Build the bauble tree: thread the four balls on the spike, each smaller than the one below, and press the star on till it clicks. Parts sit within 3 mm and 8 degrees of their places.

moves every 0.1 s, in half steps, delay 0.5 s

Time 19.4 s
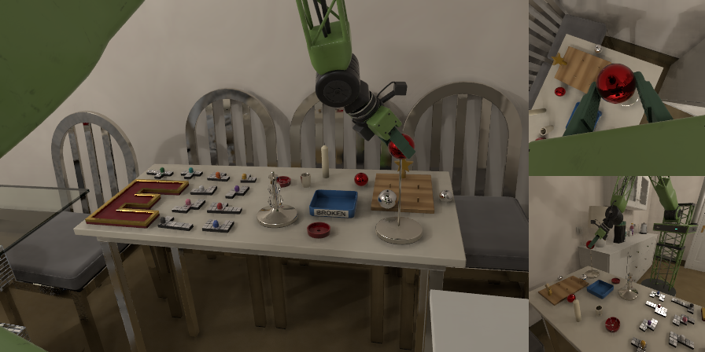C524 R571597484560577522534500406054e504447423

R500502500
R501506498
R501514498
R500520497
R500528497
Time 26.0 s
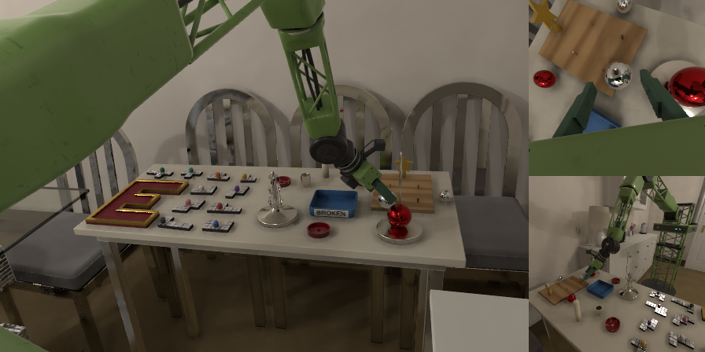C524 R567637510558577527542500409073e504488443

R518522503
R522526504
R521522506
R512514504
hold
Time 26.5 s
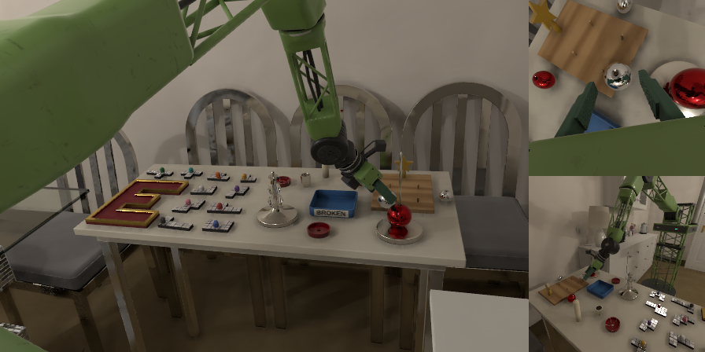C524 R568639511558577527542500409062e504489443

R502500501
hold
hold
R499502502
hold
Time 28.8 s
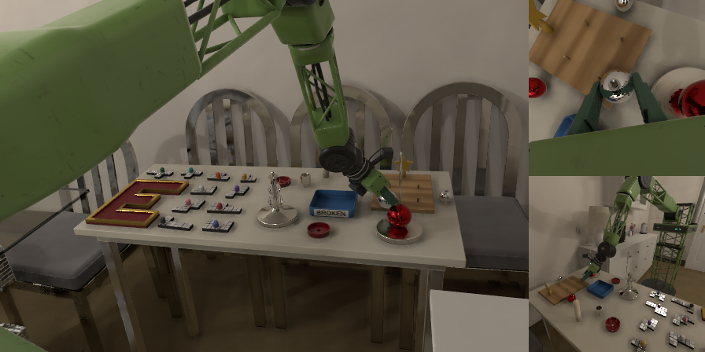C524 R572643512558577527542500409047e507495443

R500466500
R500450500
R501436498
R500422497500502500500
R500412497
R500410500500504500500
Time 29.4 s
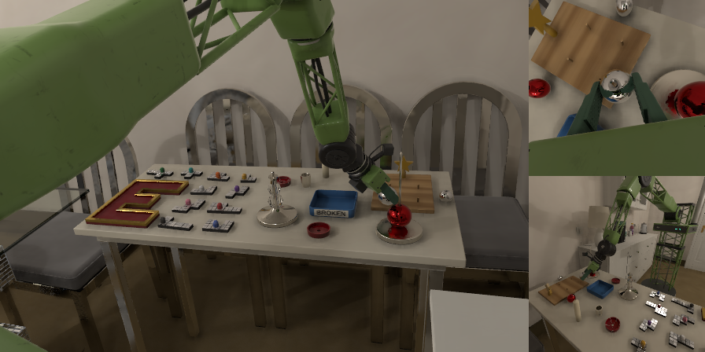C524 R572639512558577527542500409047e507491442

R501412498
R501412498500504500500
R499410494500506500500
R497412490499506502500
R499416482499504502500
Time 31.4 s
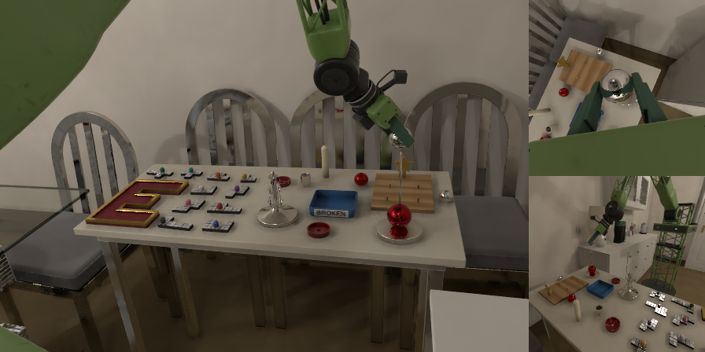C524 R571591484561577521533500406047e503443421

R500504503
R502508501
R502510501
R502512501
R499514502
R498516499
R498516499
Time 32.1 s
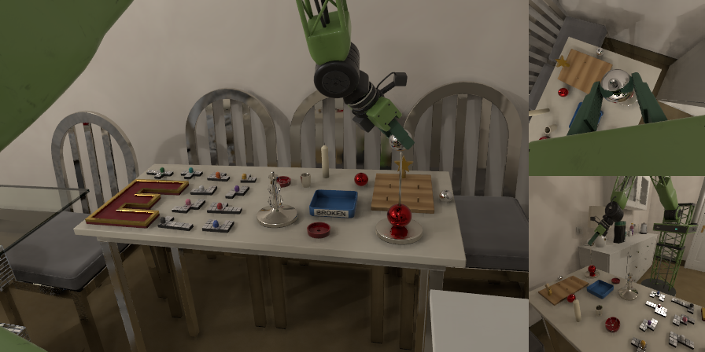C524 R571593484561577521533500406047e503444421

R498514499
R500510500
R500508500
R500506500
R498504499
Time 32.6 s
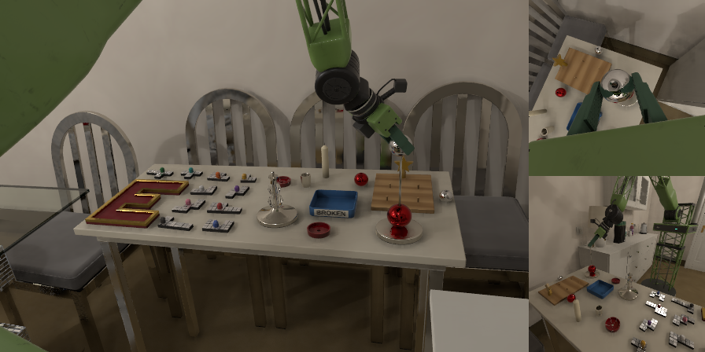C524 R571596484561577521533500406047e504447423

hold
hold
hold
R500502500
R500506500
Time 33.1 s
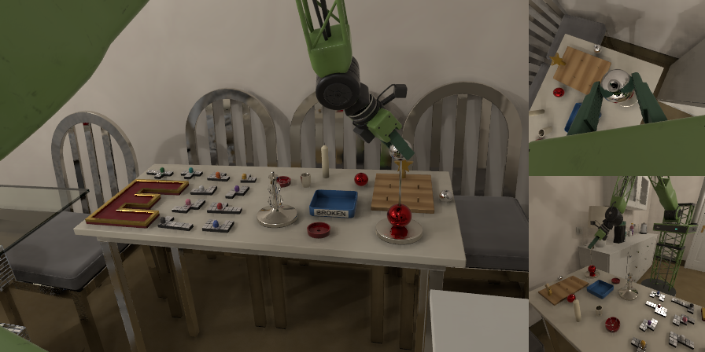C524 R571598484561576521533500406047e504448424

R500510500
R501514498
R498520499
R498526499
R497532500
R499534502
R499536502
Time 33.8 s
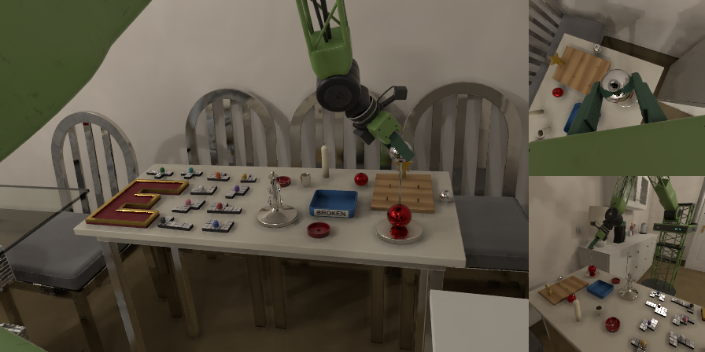C524 R572600484561577521533500406047e505450424

R499538502
R499536502
R499536502
R500536500
R497534500
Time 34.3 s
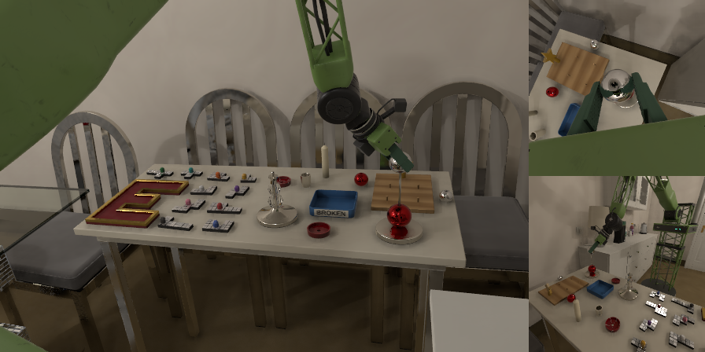C524 R572608484561577521533500406047e507456427

R497534500
R497534500
R497532500
R498526499
R500522500
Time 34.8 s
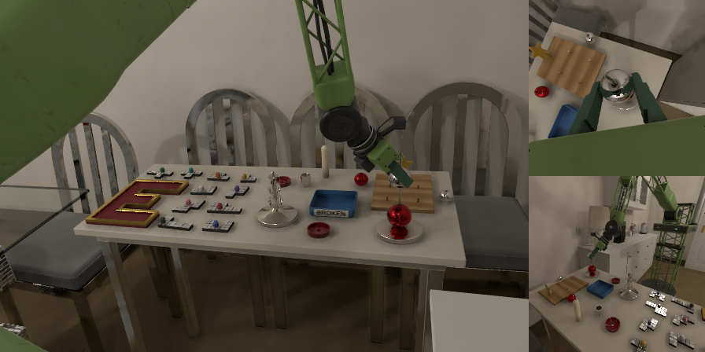C524 R572617485561577521533500406047e509464431

R500520500
R497510500
R497504500
R497502500
hold
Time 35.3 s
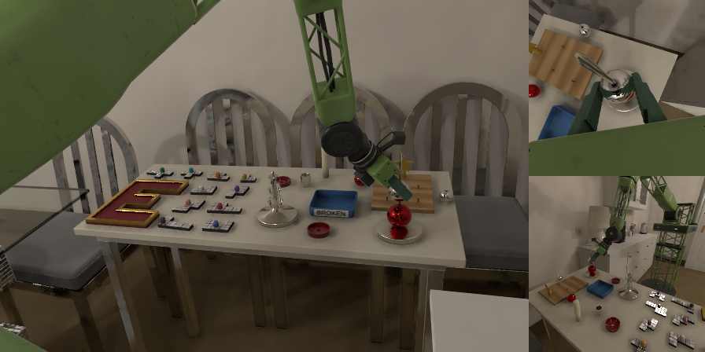C524 R572625484561577521533500406047e510471433

hold
R499500502502500501516
hold
hold
R500500500
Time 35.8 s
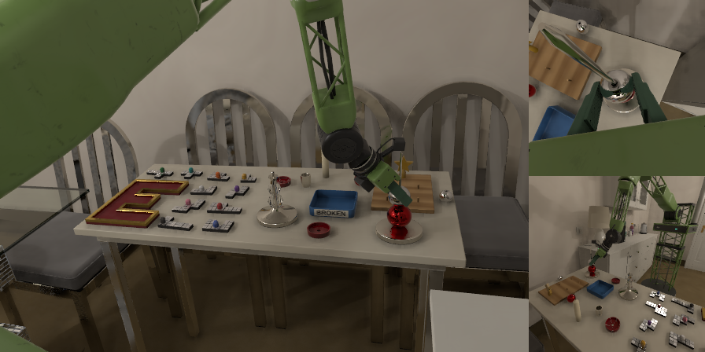C524 R572628484561576521533500406047e510472433

hold
hold
hold
hold
R497494498
R492488497
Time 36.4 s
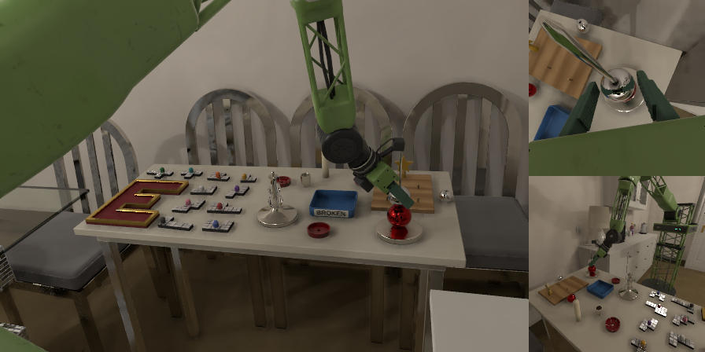C524 R571628485560577522533501406063e510472433

R484480495
R476474492
R465462486
R455452486
R448444499
R447446518
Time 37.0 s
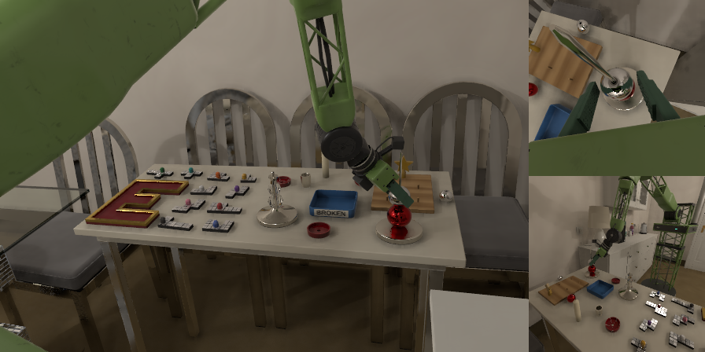C524 R570625484560577522533501406063e509470433

R458470549
R472498577
R482518594
R484520595
R485522591
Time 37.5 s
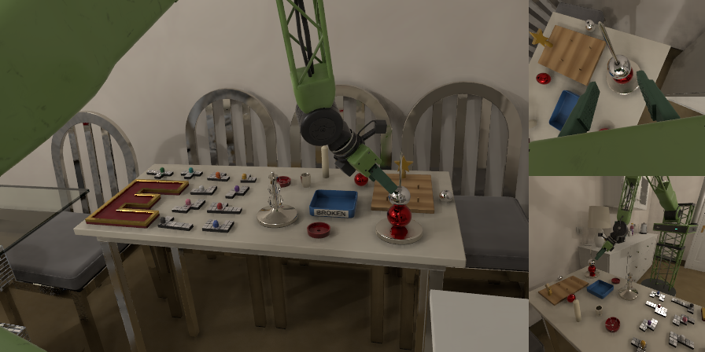C524 R558613484561576522533501406063e499457432

R486524589
R487522590
R489518592
R486520592500498500500
R484526591
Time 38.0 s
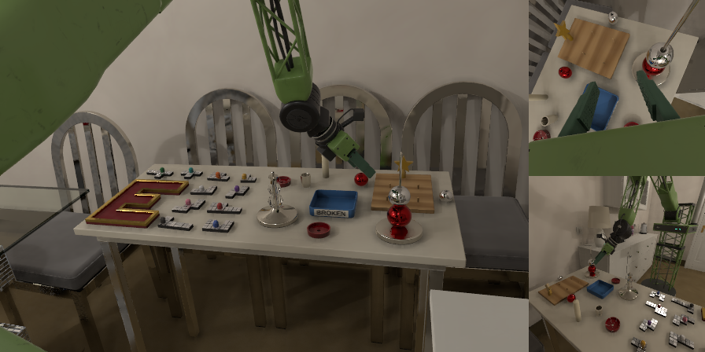C524 R552615506560577521533500406063e491466441

R488528589
R494532588
R512546577
R530562563
R543564542
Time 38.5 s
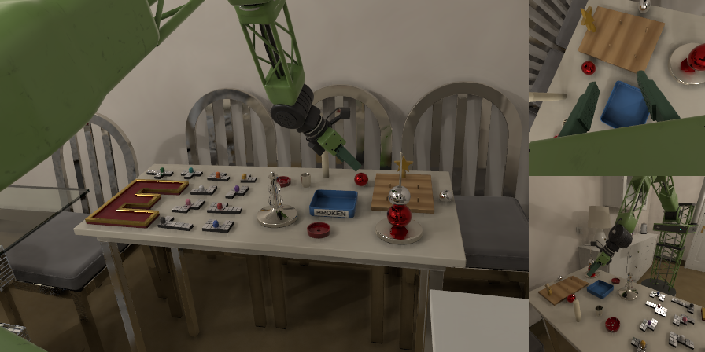C524 R549621531560577521533500406063e485483449

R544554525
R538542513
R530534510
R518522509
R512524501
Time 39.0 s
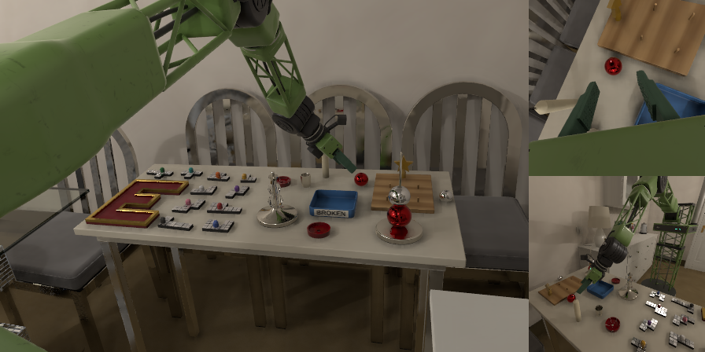C524 R554636550560577521533500406063e486508455

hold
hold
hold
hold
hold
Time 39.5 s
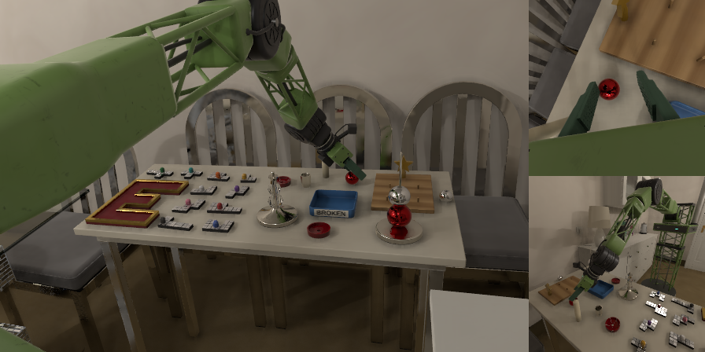C524 R558640553560577524534502406063e489517456

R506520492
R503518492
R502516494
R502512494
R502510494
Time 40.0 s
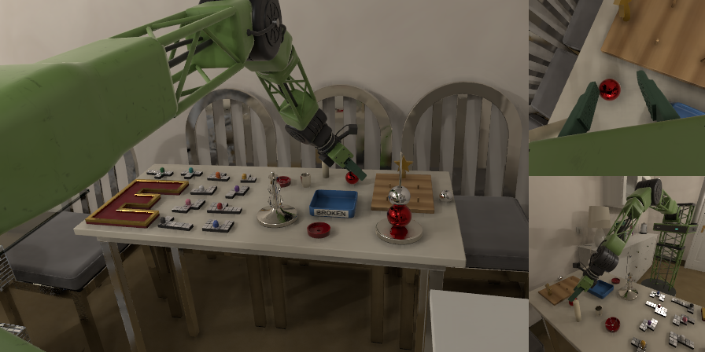C524 R558640553560576525534503406063e489517455

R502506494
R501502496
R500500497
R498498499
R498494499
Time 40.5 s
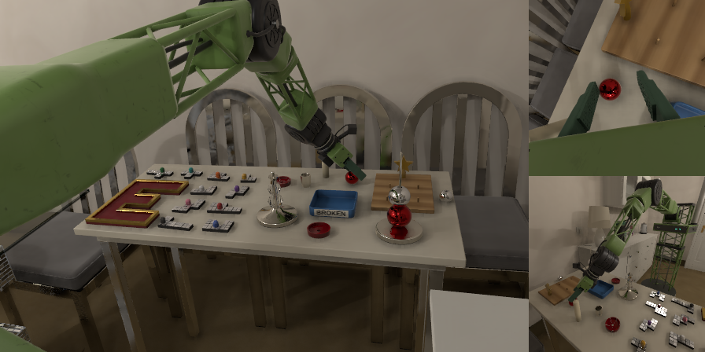C524 R558640553560576524534503406063e489518456

R500492500
R500492500
R500494500
R500492500
R500492503
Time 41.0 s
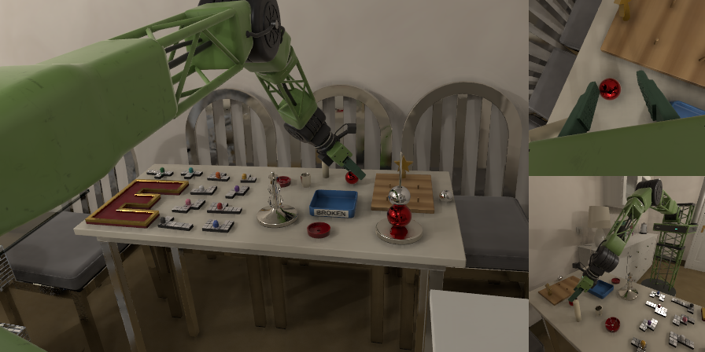C524 R558639553560577522534501406063e488518456

R500494503
R499494502
R497492500
R497494500
hold
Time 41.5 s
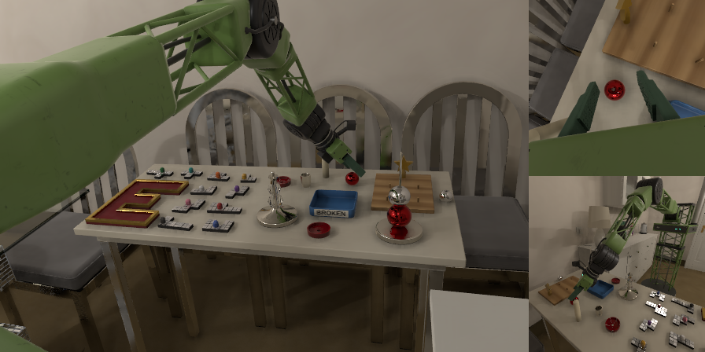C524 R558637554560577522534500406063e488516456

R500498500
hold
hold
hold
R497504500
R493506500500496500500
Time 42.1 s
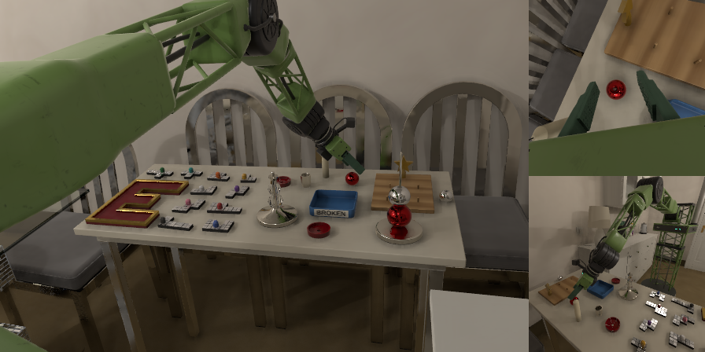C524 R557636554560577522534500406063e488515456

R487514500500492500500
R484520501500490500500
R484528505500488500500
R486532505500486500500
R498528503500490500500
R508522506
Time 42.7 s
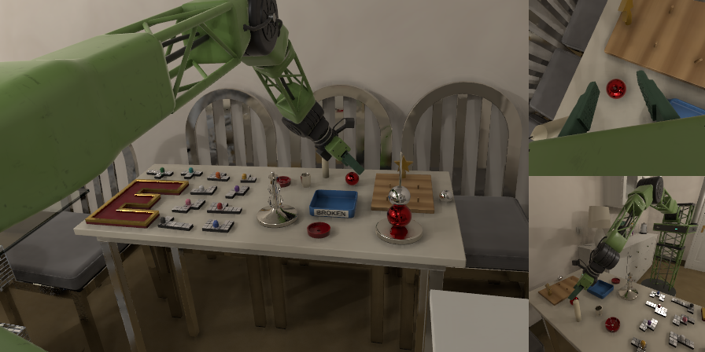C524 R556636554560577523535500406063e487515456

R511516506500498500500
R506510505
hold
R500502500
hold
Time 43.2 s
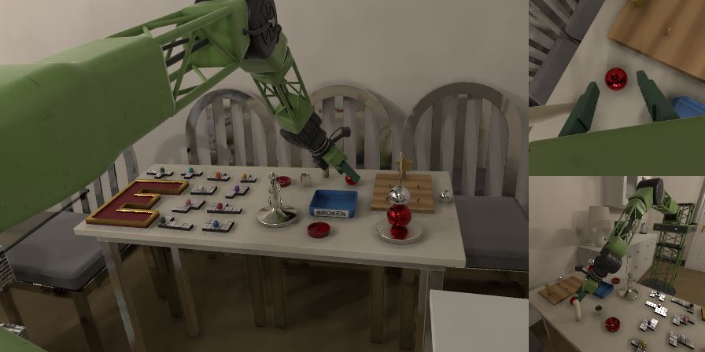C524 R554643555557577528544500410063e488519456

hold
R506506502500500500489
R509512504
hold
hold
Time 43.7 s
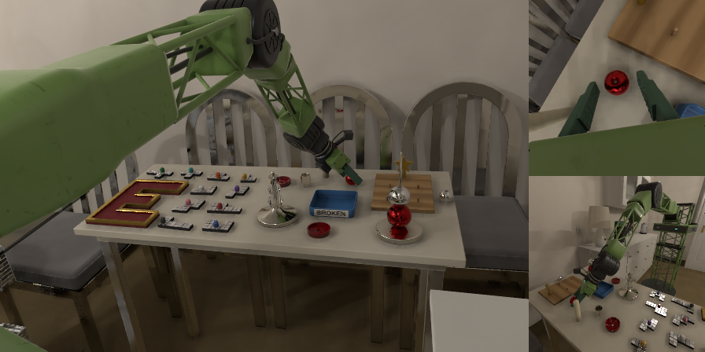C524 R555645556557577529545500411063e488521456

R500496500
hold
hold
hold
R500500500500500500485
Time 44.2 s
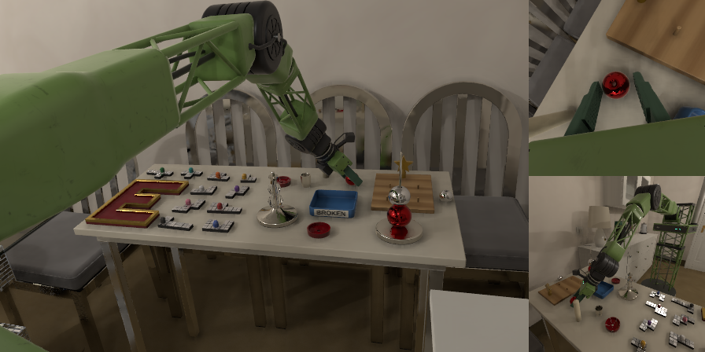C524 R556647556557577529545500411052e489523456

hold
hold
hold
R500500500500500500495
hold
hold
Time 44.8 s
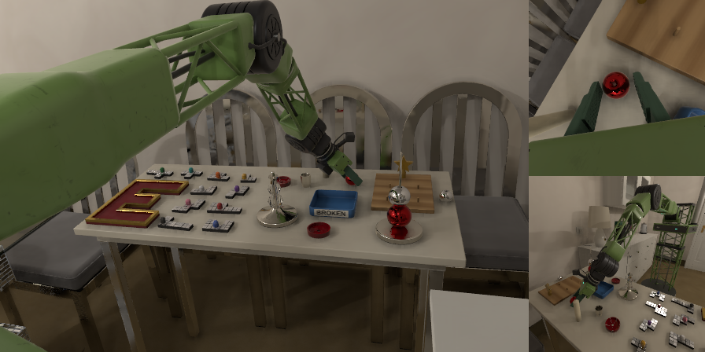C524 R556647556557577529545500411048e489523456

R500494500
R500486500
R502474497
R503466492
R504450491
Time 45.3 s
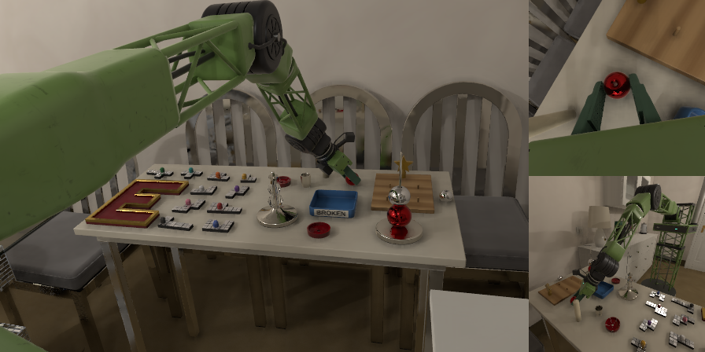C524 R556647556557577529545500411039e489523456

R504436491
R508424479
R514418465
R518420449500502500500
R520428440500504500500
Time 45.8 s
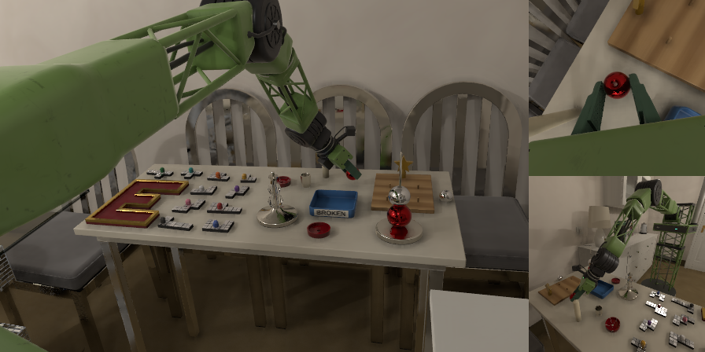C524 R557637555557577529545500411039e489515455

R521436436499504502500
R520438433499506502500
R522438431499506502500
R520436433498506499500
R516436432498506499500
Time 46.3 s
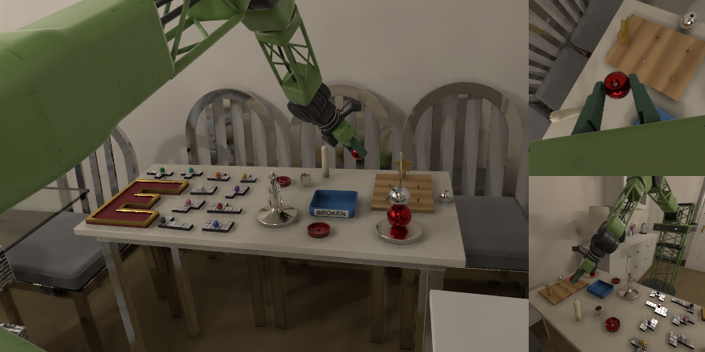C524 R561619545558576529544501410039e492491449

R513436432499506502500
R516440429499506502500
R516444425500506500500
R517452418500506500500
R517462410500506500500
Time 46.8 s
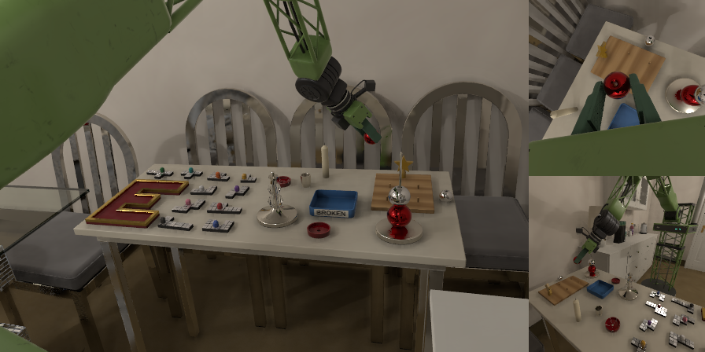C524 R566602527559576526540500408039e495468440

R515480406499506502500
R509496412
R507504420
R504508431
R503518450
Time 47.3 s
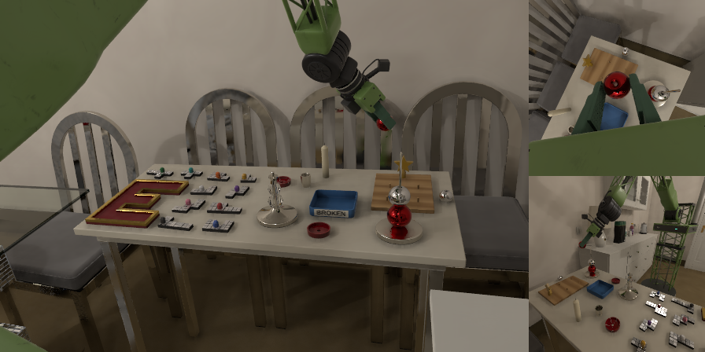C524 R570588505560576523535501406039e498449427

R503526470
R501524486
R498516496
hold
R499504502
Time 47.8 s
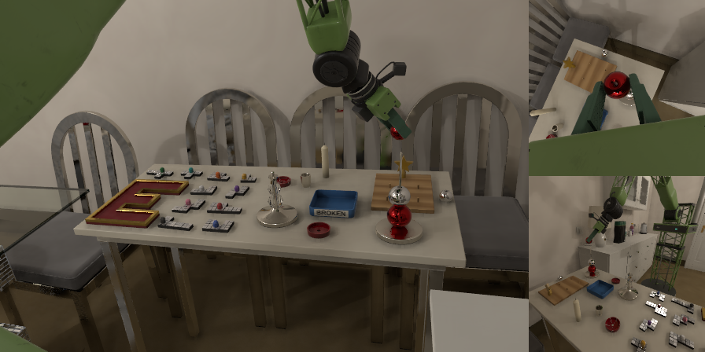C524 R571589486560577522534501406039e502441420

hold
hold
R500502500
R500504500
R502508501
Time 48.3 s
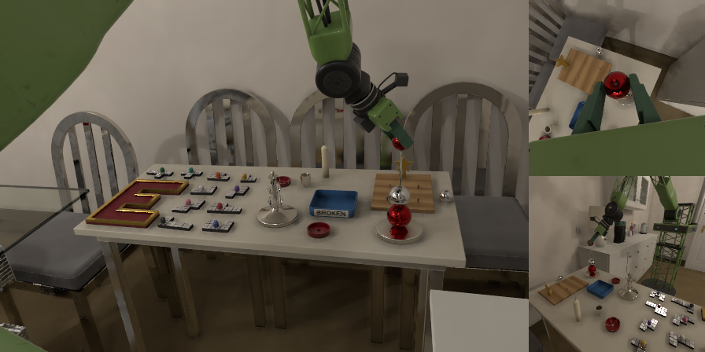C524 R571592484560577522534500406039e503443421

R500510503
R499512502
R499514502
R500516500
R500514500
R499512502
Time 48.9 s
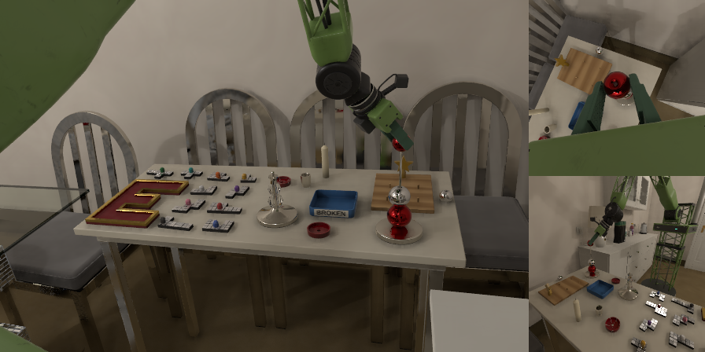C524 R572594484560577522534500406039e504445422

R499510502
R500510500
R500506500
hold
hold
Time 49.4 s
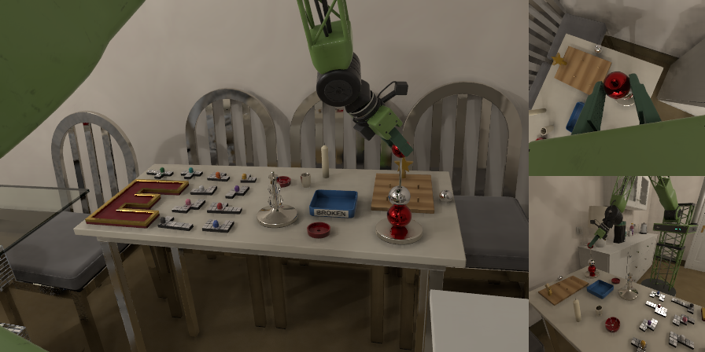C524 R571597484560577522534500406039e504448423

hold
R500502500
R500506500
R500512500
R500516500
